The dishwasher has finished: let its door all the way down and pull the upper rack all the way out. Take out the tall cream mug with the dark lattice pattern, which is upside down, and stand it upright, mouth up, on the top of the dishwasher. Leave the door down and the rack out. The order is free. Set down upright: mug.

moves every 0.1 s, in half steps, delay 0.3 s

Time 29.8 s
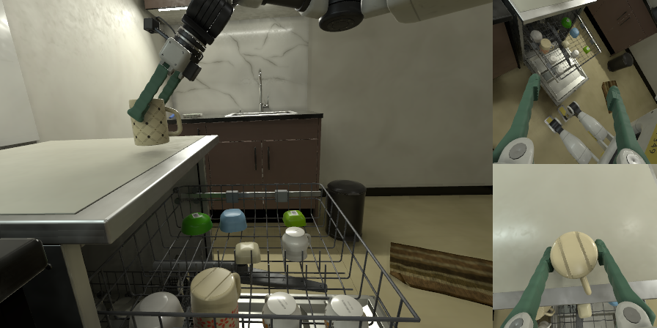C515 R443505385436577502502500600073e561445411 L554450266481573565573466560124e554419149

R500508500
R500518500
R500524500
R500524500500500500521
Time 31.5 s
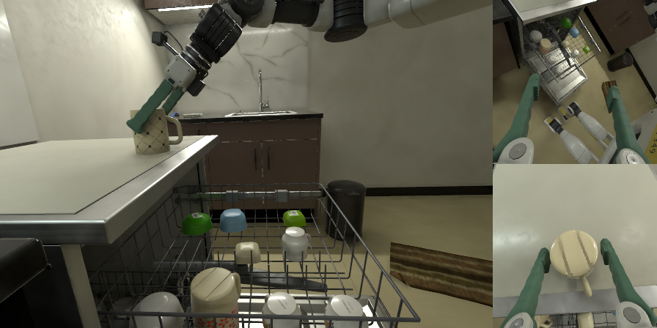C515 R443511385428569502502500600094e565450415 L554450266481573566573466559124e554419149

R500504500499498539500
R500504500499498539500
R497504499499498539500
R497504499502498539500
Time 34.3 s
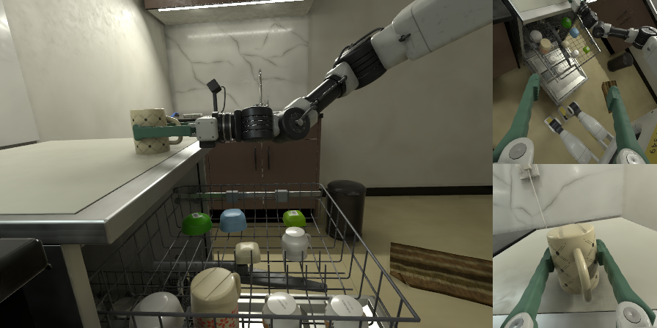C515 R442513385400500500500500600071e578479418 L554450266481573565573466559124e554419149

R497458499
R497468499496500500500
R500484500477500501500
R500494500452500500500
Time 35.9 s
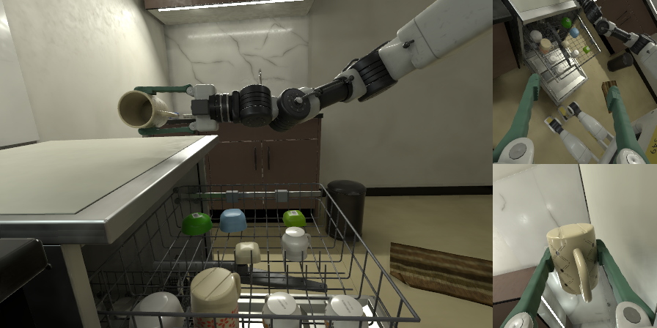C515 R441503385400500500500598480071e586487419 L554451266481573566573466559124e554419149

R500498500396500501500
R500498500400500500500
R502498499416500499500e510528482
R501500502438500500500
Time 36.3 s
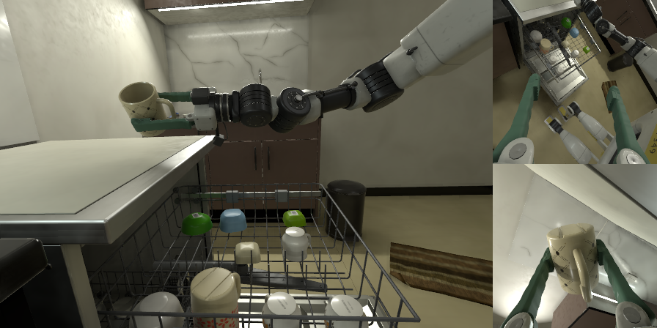C515 R441503385400500499500555417071e589494416 L554450266481573566573466559124e554419149

R500510500467500500500
R500522500
R500536500498500501500
R500542500
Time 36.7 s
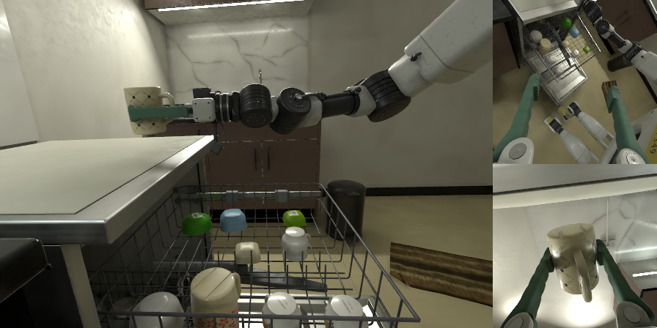C515 R441503385400500500500502400071e591501411 L554450266481573565573466559124e554419149

R502538499
R502526499
hold
hold
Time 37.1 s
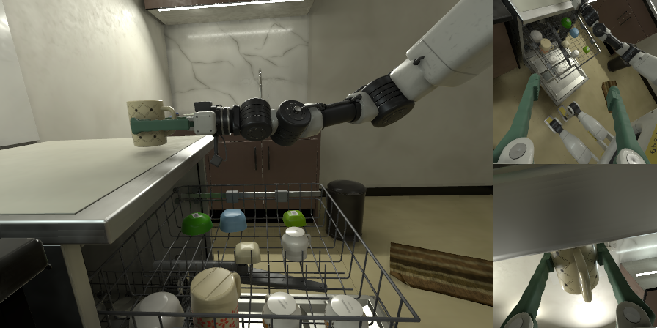C515 R441511385400499499501500400071e591504409 L554451266481573565573466560124e554419149

hold
hold
hold
hold
hold
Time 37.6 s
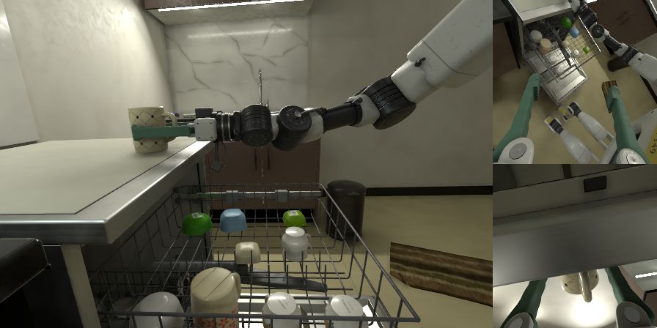C515 R441513385400500500500500400071e591505407 L554451266481573565573466559124e554419149

R501498502500500500532
hold
hold
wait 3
R509500499499502498500
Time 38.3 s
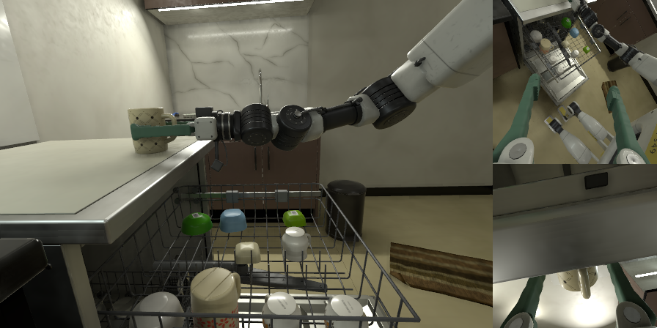C515 R441513385400499500500500400092e592505407 L554450266481573565573466559124e554419149

R524492501500508496500e515498512
R547480503500516496500e529502519
R570468502498522494500
R589462502499526491500
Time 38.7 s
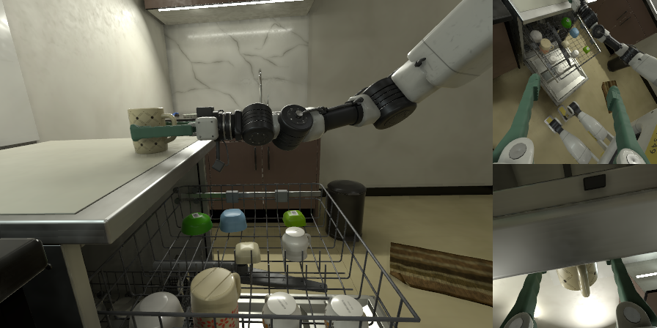C515 R443513385400501501499500400104e592505408 L554451266481573565573466559124e554419149

R598452504499528491500
R599452505497526492500e530512502
R593454504497524492500e516514492
R579462504498522494500e503520479
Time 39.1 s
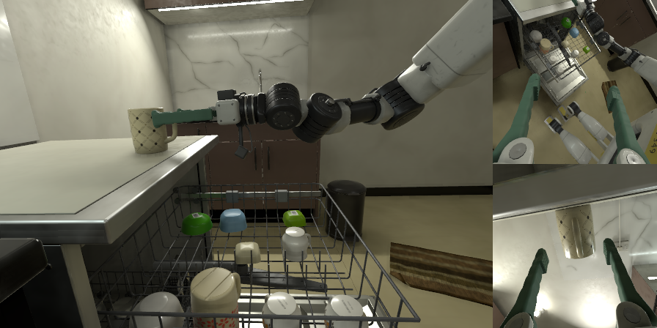C515 R459506385402506517483500401104e600506412 L554450266481573566573466559124e554419148

R556476502500516496500
R533486503501510497500
hold
hold
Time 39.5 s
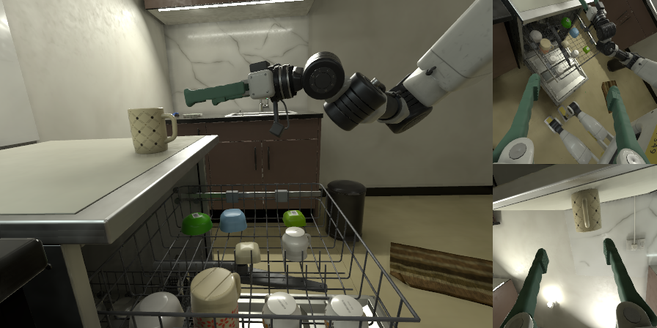C515 R477497386406512532468500405104e605509412 L554450266481573566573466559124e554419148

hold
R500500500500502500500
hold
hold
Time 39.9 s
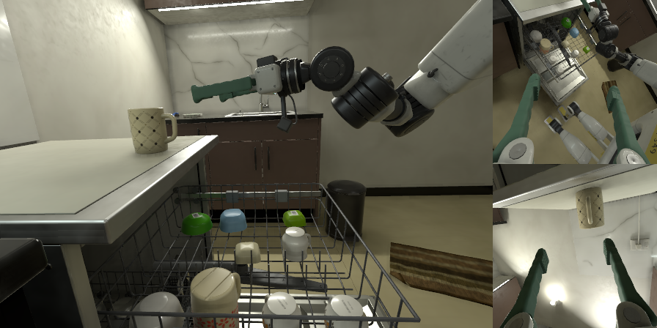C515 R480495386407513534465500406104e604511409 L554450266481573565573466559124e554419149

hold
hold
hold
hold
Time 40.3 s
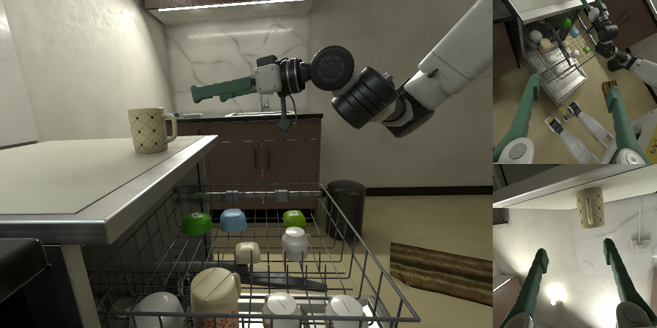C515 R480495386407513535465500406104e604511408 L554450266481573565573466559124e554419149

hold
hold
hold
hold
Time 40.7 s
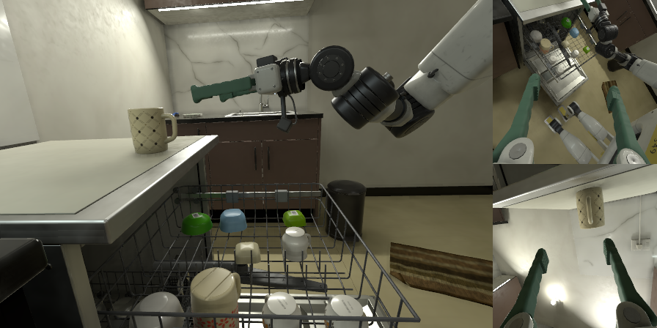C515 R480495386407513535465500406104e604511408 L554450266481573565573466559124e554419149

hold
hold
hold
hold
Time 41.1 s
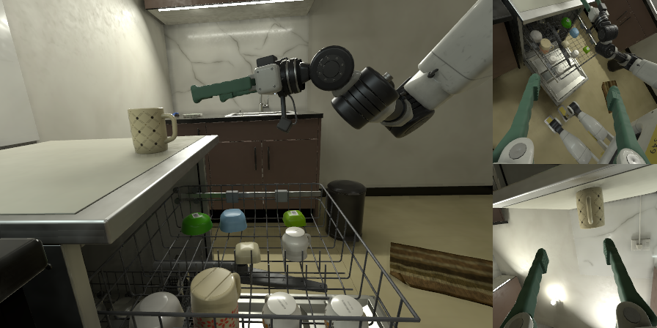C515 R480495386407513535465500406104e604511408 L554450266481573565573466559124e554419149

done
